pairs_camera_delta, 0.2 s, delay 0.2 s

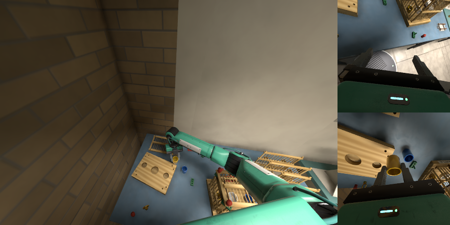R 46 326 797, 11 92 39, 98 -16 10, 39. L -26 571 446, 60 26 75, 75 13 -65, 110. Base. Head -10 40. Camera 892, 0 -76 -65

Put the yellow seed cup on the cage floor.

R: position x=-72 y=+68 z=-27 rotation rx=-6.2 ry=-16.6 rz=-13.3 grip=-39 | L: position x=+0 y=+0 z=+0 rotation rx=+0.0 ry=+0.0 rz=+0.1 | base forward=+0 left=+0 turn_left=+0.0
